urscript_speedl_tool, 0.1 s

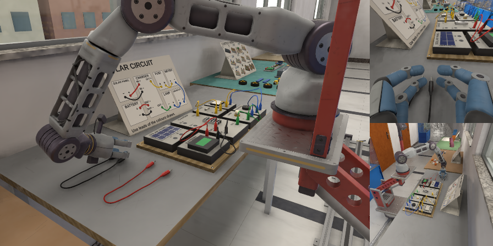R -211 398 783, 38 46 80, 90 2 -44, 22, tips 18 -20 131, 18 18 128, -18 18 146, -18 -17 147. Base. Camera 451, 0 37 93, 100 1 0

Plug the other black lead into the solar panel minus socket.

speedl(in_tool([-0.015, -0.009, 0.004, 0.02, 0.08, 0.03]), a=5)
rq_move(210)
set_thumb([0.000, 0.000, 0.000])
set_index([0.000, 0.000, 0.000])
set_middle([0.000, 0.000, 0.000])
set_ring([0.000, 0.000, 0.000])
set_base([0.000, 0.000, 0.00])
